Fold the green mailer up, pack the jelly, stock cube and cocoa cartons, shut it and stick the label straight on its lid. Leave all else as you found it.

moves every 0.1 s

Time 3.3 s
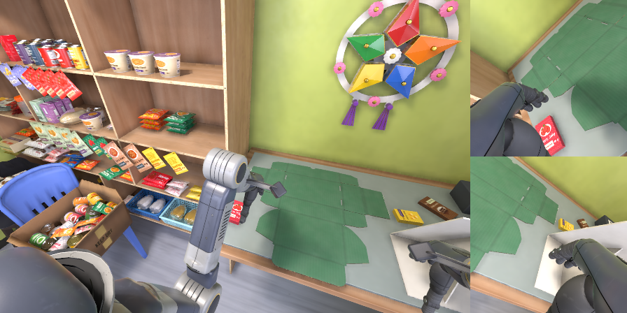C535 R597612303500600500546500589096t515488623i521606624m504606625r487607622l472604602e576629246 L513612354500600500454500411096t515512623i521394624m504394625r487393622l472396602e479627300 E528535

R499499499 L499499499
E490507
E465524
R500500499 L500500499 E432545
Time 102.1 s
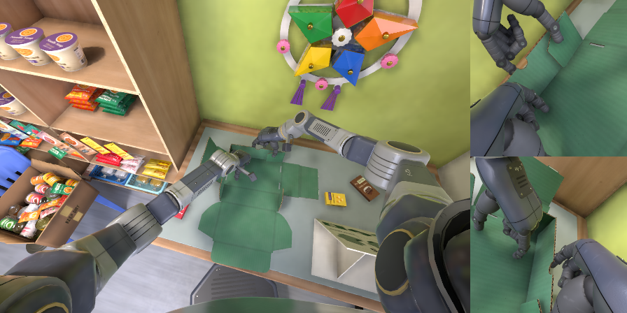C557 R532681375497600495410500544049t515504624i515592625m506544574r490540566l478539560e587595307 L509693359501600500448501415049t515498625i515411626m506456574r490460566l479461559e445621280 E494557

R504499493504513497500 Li501501500
R506499493505514496500i501499500 Lt501504499
R506498493505513497500t499500500
R502499495503507499500t501500500i500498500e508496495 Lt500503500i500501500
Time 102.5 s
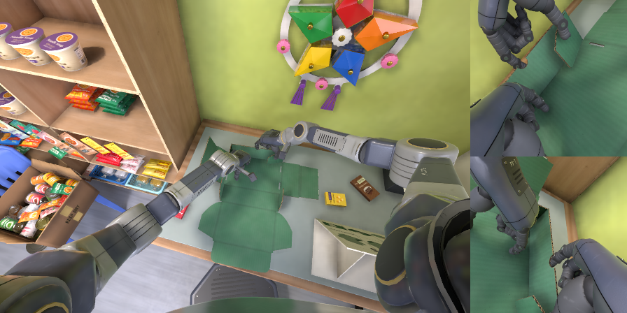C557 R535681373501600502421500562048t511505624i516592625m506544574r490540566l478539560e595588305 L509693359501600501448501415049t515498624i515410626m506456574r490460566l479461559e444621280 E494557

Rt501499500e502513489
R499500499t502499500e499521487
Ri500498500e498522485 Li500501500
Rt502500500i499498500e496523485 Li501500500
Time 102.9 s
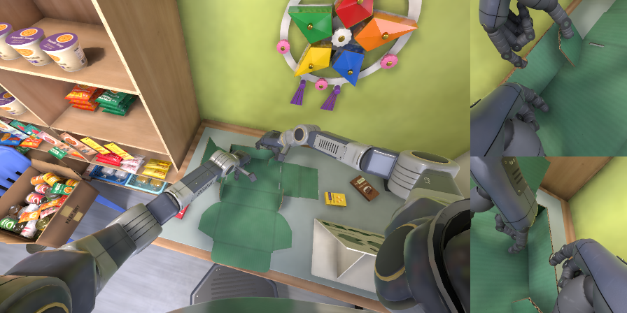C557 R535681372501600503422499563049t513503624i516591625m506544574r490540566l478539560e596596299 L509693359501600500448501415049t515498624i515410625m506456574r490460566l479461559e445621280 E494557

Rt502500500e494523486 Lt501503500
R500500499500501499500t502499500e493521486
R503500497503506496500t502499500e499515484
R507499494506511493500t501498500i500501501 Li500499500
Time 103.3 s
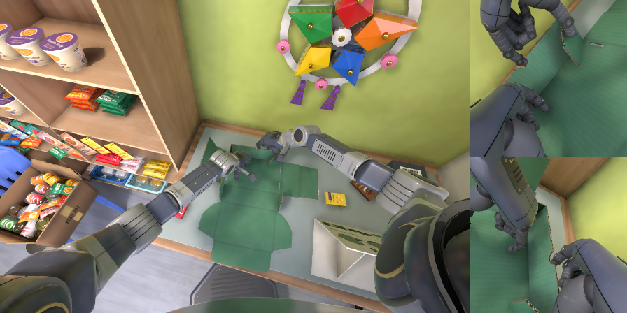C557 R536681372504600504425500566050t516502624i515590625m506544574r490540566l478539560e594604293 L509693359501600500448501415049t515498624i515410625m506456574r490460566l479461559e445621280 E494557

R508498494507512493500t501499500
R510498495507511493500t499498500i500503500
R515497495505510494500t499498500
R519495496503508496500
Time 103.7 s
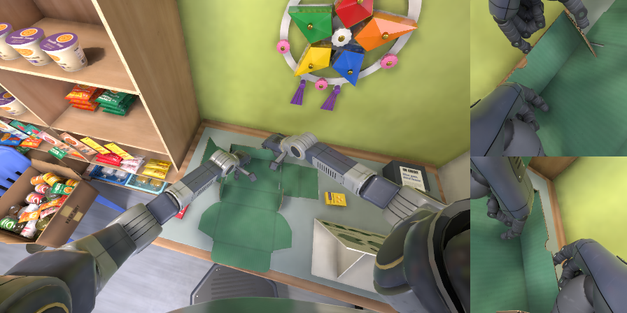C557 R541680370515598512437500578054t516500624i515594625m506544574r490540566l478539560e596608285 L509693359501600500448501415049t515497624i515410625m506456574r490460566l479461559e445621280 E494557

R520489498i500501500
R517482500500501500500
R511480501
R504482502499499500500
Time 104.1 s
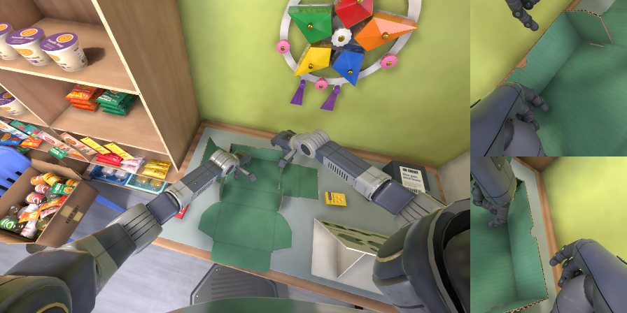C557 R549673369516598513440500580055t515499624i515595625m506544574r490540566l478539560e601606281 L509693359501600500448501415049t515497624i515410625m506456574r490460566l479461559e445621280 E494557

R500489502499498500500
R499496500
hold
R499500500
R499500500
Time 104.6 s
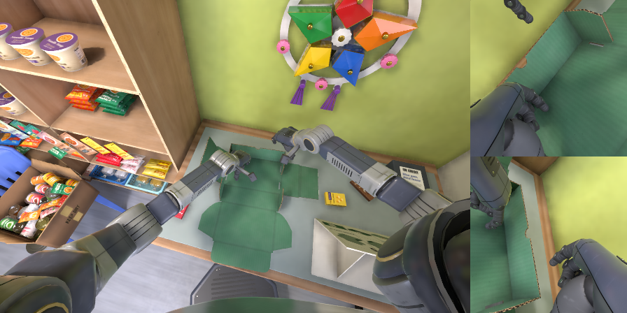C557 R549670370516598512439500579055t515499624i515595625m506544574r490540566l478539560e602604282 L509693359501600500448501415049t515497624i515410625m506456574r490460566l479461559e445621280 E494557

L496515493t501503500
R500500500 Li500499501 B501502499
R501500500 L497515492 B501504498
L497515492t502502500i500498500 B501505497
